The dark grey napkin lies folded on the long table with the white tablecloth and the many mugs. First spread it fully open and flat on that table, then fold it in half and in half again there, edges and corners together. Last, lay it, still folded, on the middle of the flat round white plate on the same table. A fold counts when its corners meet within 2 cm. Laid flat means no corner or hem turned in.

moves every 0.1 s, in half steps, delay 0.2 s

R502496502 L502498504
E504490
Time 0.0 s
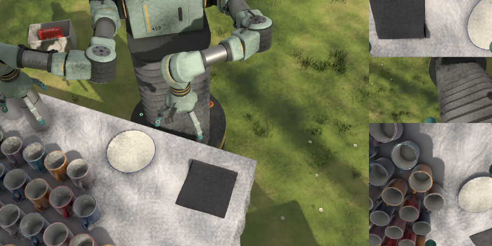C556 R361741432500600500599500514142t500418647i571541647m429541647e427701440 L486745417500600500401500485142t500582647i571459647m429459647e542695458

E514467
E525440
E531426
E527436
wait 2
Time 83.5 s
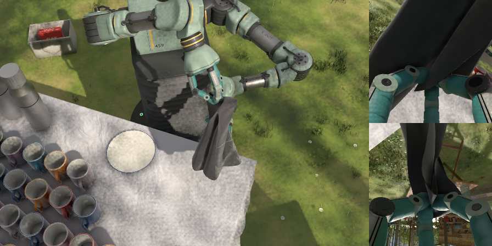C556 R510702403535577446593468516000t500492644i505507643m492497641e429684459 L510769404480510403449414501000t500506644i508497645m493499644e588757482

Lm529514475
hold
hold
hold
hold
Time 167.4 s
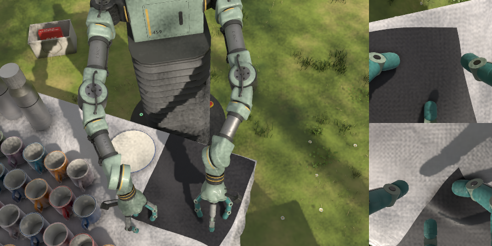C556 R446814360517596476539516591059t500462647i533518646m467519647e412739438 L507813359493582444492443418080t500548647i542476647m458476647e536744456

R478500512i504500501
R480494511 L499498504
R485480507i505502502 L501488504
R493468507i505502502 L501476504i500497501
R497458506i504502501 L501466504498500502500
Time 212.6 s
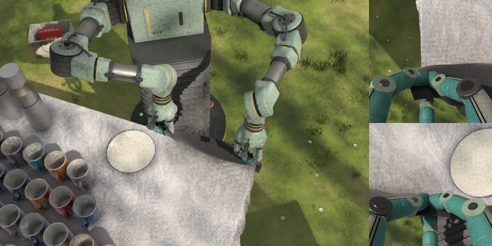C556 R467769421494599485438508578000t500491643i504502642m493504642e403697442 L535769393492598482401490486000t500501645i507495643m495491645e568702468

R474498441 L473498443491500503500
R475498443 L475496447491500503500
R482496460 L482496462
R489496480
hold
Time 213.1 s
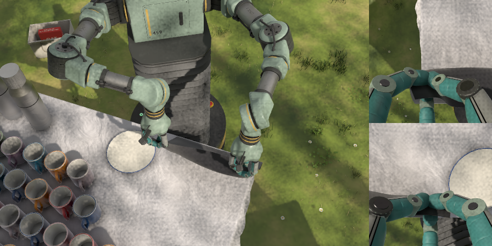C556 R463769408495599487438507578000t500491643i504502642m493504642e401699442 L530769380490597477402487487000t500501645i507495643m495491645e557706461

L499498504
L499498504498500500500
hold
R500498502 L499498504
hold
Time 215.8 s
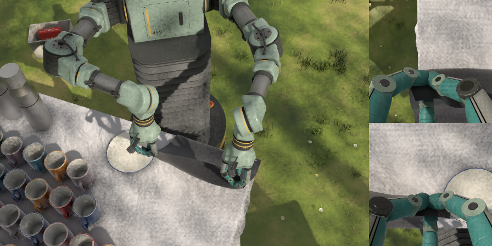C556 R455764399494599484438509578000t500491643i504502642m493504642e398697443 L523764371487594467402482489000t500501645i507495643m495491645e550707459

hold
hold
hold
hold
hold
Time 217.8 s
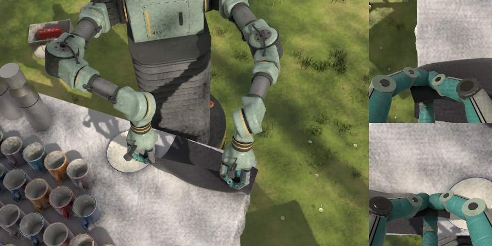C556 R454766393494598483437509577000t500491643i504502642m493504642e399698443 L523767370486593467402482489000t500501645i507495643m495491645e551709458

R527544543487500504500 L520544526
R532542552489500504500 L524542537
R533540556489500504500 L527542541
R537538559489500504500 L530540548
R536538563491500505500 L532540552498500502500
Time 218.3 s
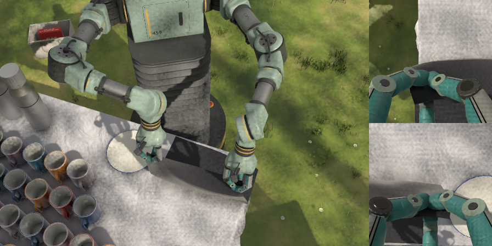C556 R459776400491596474437514577000t500491643i504502642m493504642e401702441 L526776373486593466402482489000t500501645i507495643m495491645e556713460

R534538565491500505500 L533538556
R534536565493500503500 L531536558498500502500
R530536560493500503500 L527536557498500502500
R527536555 L523536553
R522538550496500501500 L522538550
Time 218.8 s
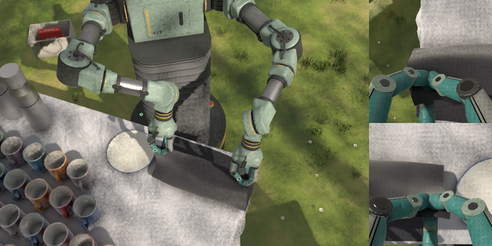C556 R466784412488594468437517575000t500491643i504502642m493504642e407704440 L532785382486593465402481489000t500501645i507495643m495491645e570716466

R520540548496500501500 L521538546
R519540546496500501500 L519538546498500502500
R521540546496500501500 L517540543
R519544544 L517542543
R519548544496500501500 L515548541498500502500
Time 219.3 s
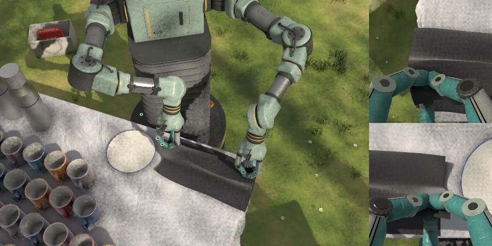C556 R471792422486593465436519575000t500491643i504502642m493504642e415709438 L537793392485592465403480489000t500501645i507495643m495491645e579719472

R515554541 L515552541
R515552541 L516552539496500501500
R511544532 L511542532
R508532524498500500500 L508530524498500500500e509512508
R503524517 L503522517e500506500
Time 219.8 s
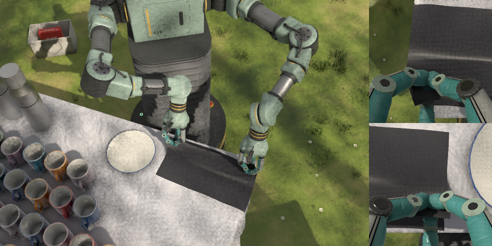C556 R475803430485592463436520574000t500491643i504502642m493504642e423716438 L541803400485592463403479490000t500501645i507495643m495491645e586724477

R502518513 L502516513e498506500
R500512510 L500510510
hold
hold
hold
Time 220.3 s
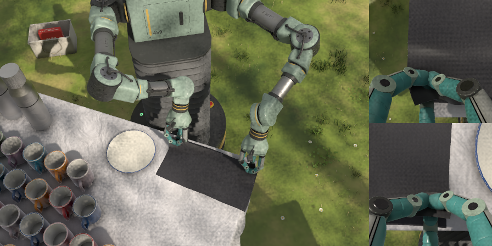C556 R476808434486591462436520574000t500491643i504502642m493504642e426721438 L542809403485591462403479490000t500501645i507495643m495491645e588726479

hold
hold
hold
R496496499 L496496499
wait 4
R501502508502500500500 L499502506
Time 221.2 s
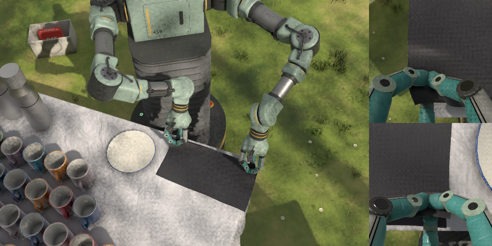C556 R476809434486591462436521574000t500491643i504502642m493504642e426721438 L542809403485591462403479490000t500501645i507495643m495491645e588726479

R504506515504502499500 L501506508502500498500
R506510521 L504510511505500497500
R508510522505500497500 L505510509507500497500
R508512524505500497500 L505510509507500497500
R508512522507500497500 L503510509
R507510519507500497500 L503508509505500497500
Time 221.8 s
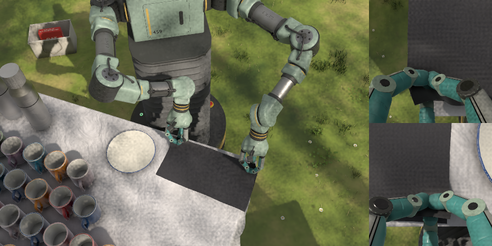C556 R477810436486592464437519575000t500491643i504502642m493504642e427722438 L543811405486592464402481489000t500501645i507495643m495491645e587726479

R505510517507500497500 L501508508507500497500
R504510515 L499506506507500497500
R502510513505500497500 L499506504
R501506508504500499500 L500504502504500499500
hold
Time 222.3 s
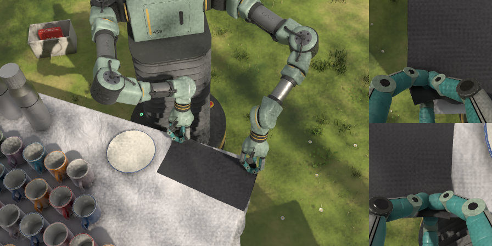C556 R479813440488594468437517576000t500491643i504502642m493504642e427725438 L544813406487594468402483489000t500501645i507495643m495491645e586727478

hold
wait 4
Rt500516489i479489482m522487482 Lt500479484i477514481m523518478
R498496502t500504497i493497494m508495494 L497496504t500496494i491506493m509509491
Rt500489502i511507502m491505502 Lt500517501i509496502m489500500
Rt500483504i518512505m485509504 Lt500522502i515491504m483496502
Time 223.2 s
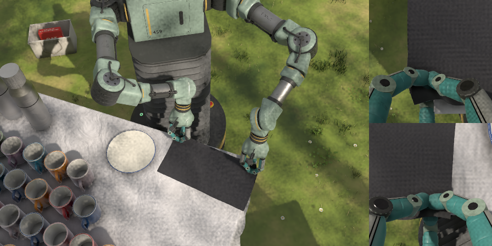C556 R479814441488595470437516576000t500491643i504502642m493504642e427727438 L544814406488595470402483488000t500501645i507495643m495491645e586727477

Rt500482504i520514505m483510504 L498496502t500522501i517488504m482495502
Rt500490502i512508503m489507503 Lt500513501i511492503m489495503
Rt500498500i504503501m496503501 Lt500504500i504497501m496498501
Rt500501500 L498496502
R498496502i499499500m501500500
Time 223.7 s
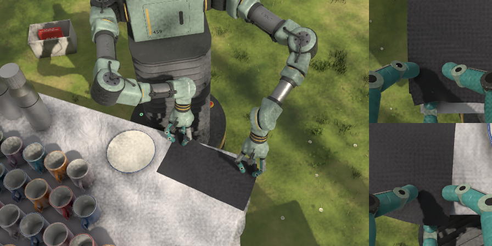C556 R479814441488595470437516576037t500473647i523513646m477513646e427726438 L544814406488595470402483488035t500526646i522487646m478487646e586727477

L498494502
R498494502
L498494502
R500494502 L498494502
hold
R501494506 L501492508
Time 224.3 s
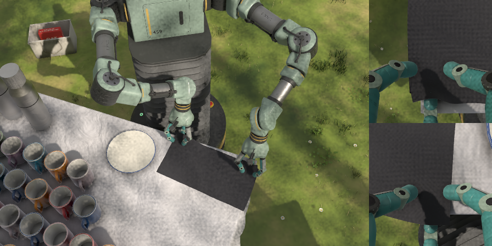C556 R479813441488595470437516576036t500474647i523513647m478513646e427726438 L544814406488595470402483488037t500526647i523487647m477487647e586727477

R504494515 L505494517
R506494521 L508494524
R507496528 L511494528
R509496528 L511494528
R509496528 L511494530
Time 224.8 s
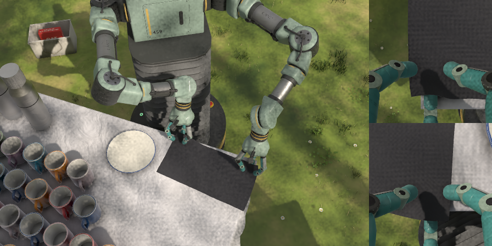C556 R480813442488595470437516576036t500474647i523513647m478513646e428726438 L544813408488595470402483488037t500526647i523487647m477487647e587726479

R508486526t500493500i506503500m494503500 L511488528t500507500i506497500m494497500
R505472521502500498500 L512476526
R501456518505500497500i505503500 L514464525m495497500
R500448514 L514456523
R492446509507500497500t500494500i505503500m495503500 L513452516t500505500i505497500m495497500
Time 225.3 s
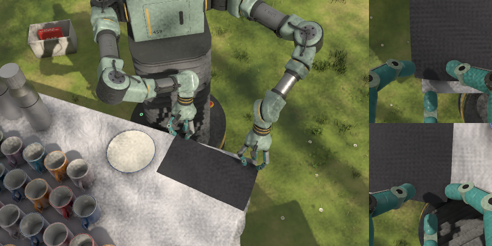C556 R482811447488595470437516576045t500469647i526515647m474515646e431725438 L547812413488595470402483488045t500531647i526485647m473485647e591725483

R482444499507500497500t500495500 L509454508
R469442491509500497500m496502500 L507454497
R462442485509500495500 L503456492
R460442485511500496500 L504456490
R462442485511500496500 L506456491
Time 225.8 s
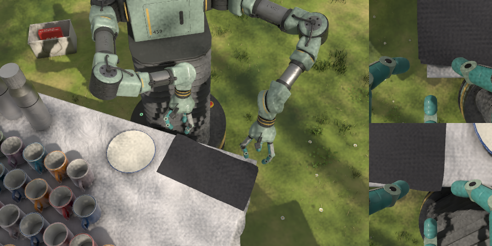C556 R480801449490596474437514577058t500463647i532518647m468519647e426718438 L550803415487594470402483488058t500537647i532481647m468482647e595720487

R469450489509500497500 L505462493
R479468492
R490484498
hold
hold
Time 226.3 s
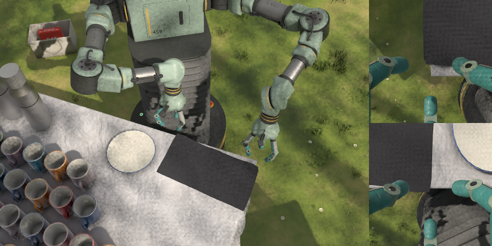C556 R473791446493598480438511577059t500462647i533519647m467519647e414712438 L551796413488595470402483488059t500538647i533481647m467481647e595716487

hold
L496502465489510504500
L496508426480522511500
L498516394473530516500
L500520384471534517500
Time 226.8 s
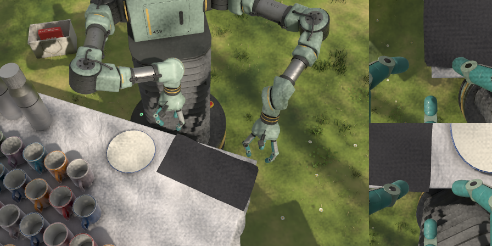C556 R473790446492598481438511577059t500462647i533519647m467519647e413711438 L551796411486594468402482491059t500538647i533481647m467481647e595716487

L499520388469534517500
R498498502 L494522395467534517500
L487530412471526517500
L480540430475518516500
L471548446481512515500
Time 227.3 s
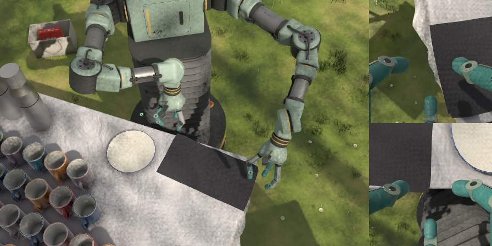C556 R473790445492598481438510577059t500462647i533519647m467519647e413711438 L550800388466583456406471519059t500538647i533481647m467481647e589729480

L467552456482510513500
L464552459484510513500
L466552464484510511500
L468546472488506508500
L474538483
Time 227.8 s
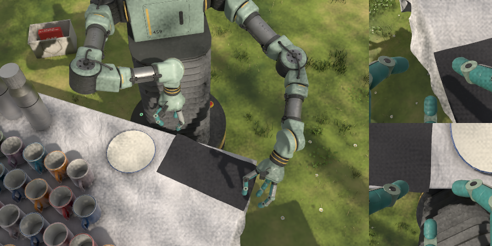C556 R473790446492598481438510577059t500462647i533519647m467519647e413711438 L544810376453573450412465531059t500538647i533481647m467481647e579745475

L480528488
L485522493498500500500
L487514496
hold
hold
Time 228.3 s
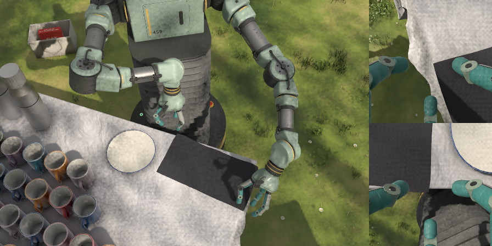C556 R473790446492598481438510578059t500462647i533519647m467519647e413711438 L540818372450569448413464535059t500538647i533481647m467481647e569754471

hold
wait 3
L499494506
hold
hold
L497496506
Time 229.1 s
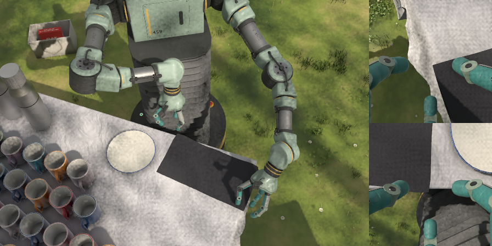C556 R473790445492598481438510578059t500462647i533519647m467519647e413711438 L540818372450569448413464535059t500538647i533481647m467481647e568755470

hold
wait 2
L486496502
L474496498
L466496496
L468496497t500499500i499501500m501500500
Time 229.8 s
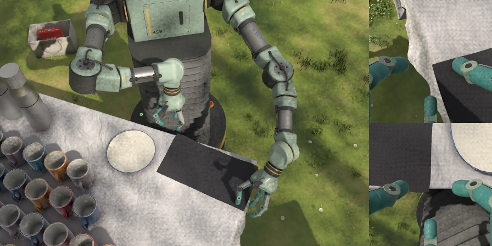C556 R473790445492598481438510578059t500462647i533519647m467519647e413711438 L539818372450569448413464535059t500538647i533481647m467481647e568755470

L478492500t500495499i493504498m507504498
L487490504t500496500i496502500m504502500
L497486506t500494499i492504498m508505498
L501486508t500486496i483509494m517509494
L501486508t500498500i497502500m503501500
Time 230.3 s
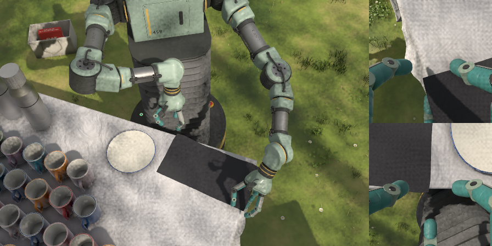C556 R473790445492598481438510578059t500462647i533519647m467519647e413711438 L534818371450569448413464535050t500534646i528484646m471484646e566755469

L503488509t500492498i491506497m509505497
L503488509t500503502i506497503m494497503
L503486507t500497499i496502499m504503499
L501486506t500501502i504497503m496498503
L499486506t500497499i496502499m504502499
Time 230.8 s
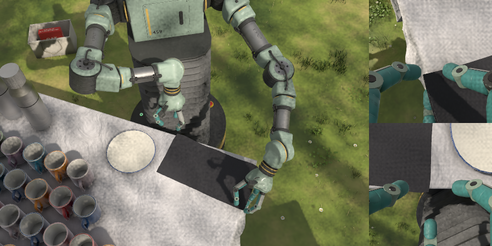C556 R473790445492598481438510577059t500462647i533519647m467519647e413711438 L535816372450569448413464535032t500526645i520489644m480488644e569753470

L499488508t500488496i486508494m514508494
L499488508t500497501i498501501m502501501
L498488510
L496486511t500502502i502499502m498499502
L494486511t500489495i487508493m513508493
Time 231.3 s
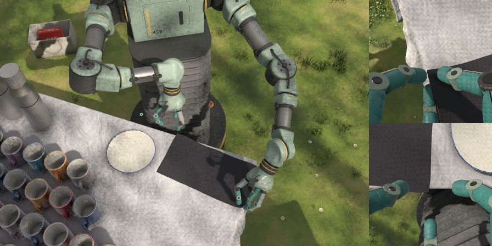C556 R473790445492598481438510578059t500462647i533519647m467519647e413711438 L535814372450569448413464535017t500519645i513492644m486492644e571752471

L490486510t500499500i499501500m501500500
L488490510t500494498i493504497m507504497
L488494510t500504504i506497505m495497505
L490498510t500500501i500500501m500500501
L490498509t500492497i490506495m509506495
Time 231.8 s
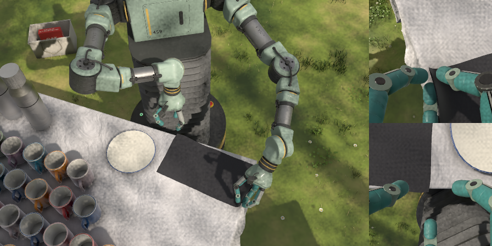C556 R473790446492598481438510577059t500462647i533519647m467519647e413711438 L534813374450569448413464535009t500516644i510494643m490494643e573751472

L494500509t500498500i502499501m498499501
L497502508t500494498i494503497m506504497
L499504508t500487493i485509490m516509490
L501504508t500477485i473516477m528516477
L501502508t500478486i476515479
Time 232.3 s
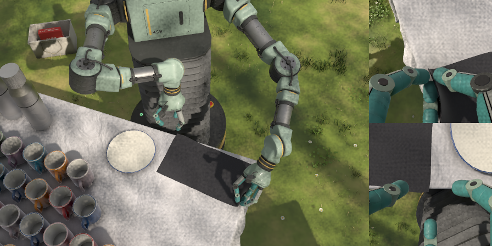C556 R473790445492598481438510577059t500462647i533519647m467519647e413711438 L533814375450569448413464535003t500512644i507495643m493496643e574751473

L501502508
hold
hold
L499498504
hold
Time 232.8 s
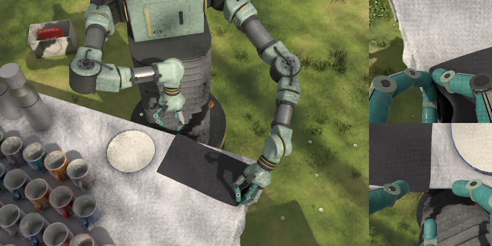C556 R473790446492598481438510577059t500462647i533519647m467519647e413711438 L534815376450569448413464535000t500511644i505496642m495496642e575751473

hold
hold
hold
L498498502
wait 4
L503500505
L509502508
L512504510
L514504511
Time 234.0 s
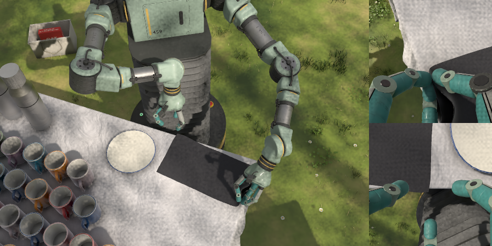C556 R473790446492598481438510577059t500462647i533519647m467519647e413711438 L534815376450569448413464535000t500511644i505496642m495496642e575752473

L514502515502498498500
L513500520503496496500
L512498524505494497500
L510498526505494495500t500478486
L509498528505494497500
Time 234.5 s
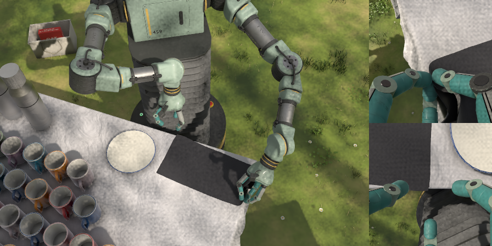C556 R473790445492598481438510578059t500462647i533519647m467519647e413711438 L537816378451570448413464533000t500511644i504496642m494496643e577752475

L508498526505494497500
L505498521
L502496513502498498500
hold
hold
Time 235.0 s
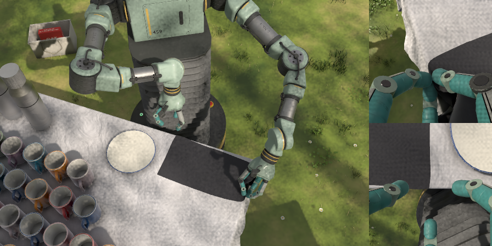C556 R473790446492598481438510577059t500462647i533519647m467519647e413711438 L539816383455572448411465529000t500511644i504496642m494496643e582749478

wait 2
L496494489495500495500
L492490478491502492500
L487488467486502489500
L484488463486504489500e470496475
L484486461484504489500e470500475
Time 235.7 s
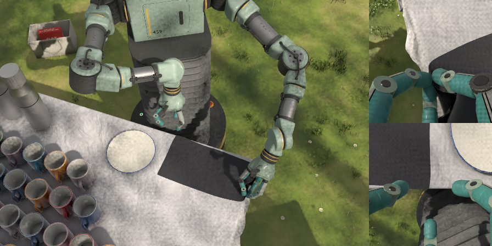C556 R473790446492598481438510577059t500462647i533519647m467519647e413711438 L539816382456572447410467530000t500511644i504496642m495496643e582748478

L484486463484504489500
L475486467484504485500
L467488470485504479500
L458488473486506475500
L456488472486506473500
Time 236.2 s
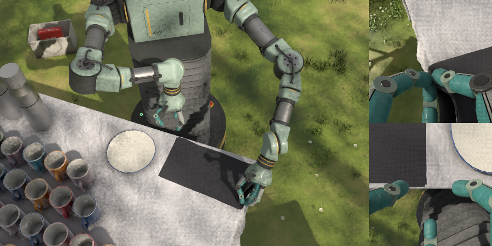C556 R473790445492598481438510578059t500462647i533519647m467519647e413712438 L537814374460570440409478535000t500511644i504496642m495496643e577748473

L456490474486506473500
L456490474486506475500
L457492476486506475500
L455492476488506476500
L453492480490506476500
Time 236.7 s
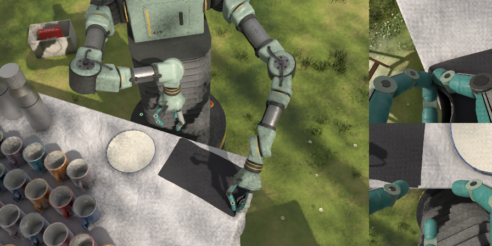C556 R473790445492598481438510578059t500462647i533519647m467519647e413711438 L529813367469570435409497540000t500511644i504496642m495496643e569743467

L450492481492508478500
L450494485492508478500
L449496487493510481500
L449496489493510481500
L449496489493510481500
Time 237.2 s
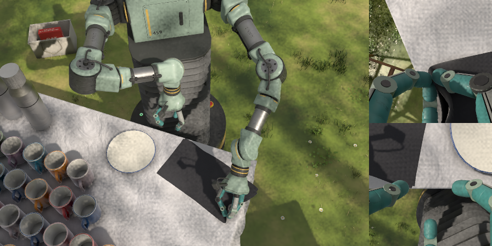C556 R473790445492598481438510578059t500462647i533519647m467519647e413711438 L520812362477570432412515545000t500511644i504496642m495496643e559741461

L449494489493510481500
L451494490493508481500
L465496494496506487500
L480496499
hold
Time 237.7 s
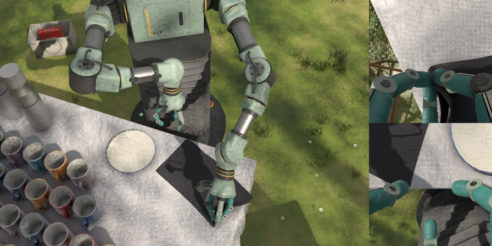C556 R473790445492598481438510578059t500462647i533519647m467519647e413711438 L510812359482569430418528550000t500511644i504496642m495496643e549740458

hold
hold
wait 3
L499498508
hold
hold
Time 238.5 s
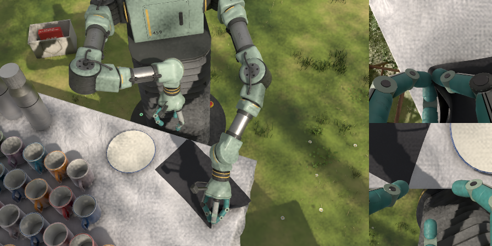C556 R473790445493598481438511577059t500462647i533519647m467519647e413711438 L508812358483569430420531551000t500511644i504496642m495496643e546740457

hold
hold
hold
hold
hold
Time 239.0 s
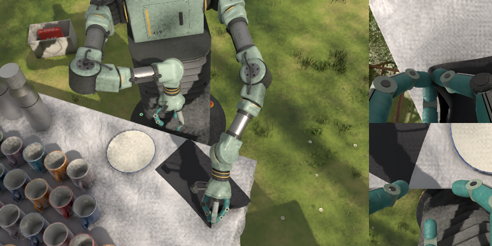C556 R473790445493598481438510578059t500462647i533519647m467519647e413711438 L508812358483569430420531551000t500511644i504496642m495496643e547740457

R491504472
R482512442498500502500
R474518416496500501500
R471520410 L499496504
R471518410494500501500
R471518410
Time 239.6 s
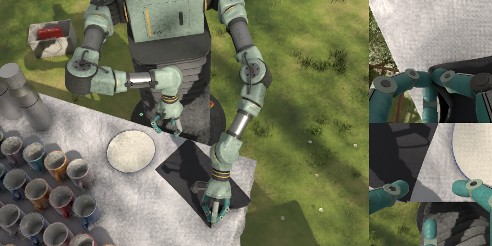C556 R470792436492598480438511577059t500462647i533519647m467519647e410712438 L508812358483569430420531551000t500511644i504496642m495496643e547740457

R471518410493500503500
R471520410
R471520410493500503500
R472520412494500501500
R474524427494500501500
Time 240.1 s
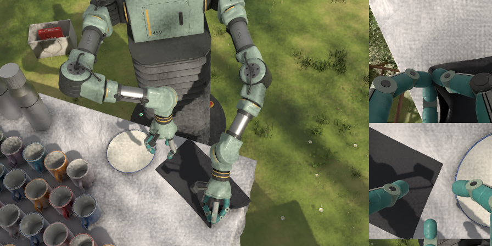C556 R465797417491597477438512577059t500462647i533519647m467519647e405715438 L508812358483569430420531551000t500511644i504496642m495496643e547740457

R479528444494500501500
R483534458
R484536463496500501500
R486536465496500501500
R485534467496500501500
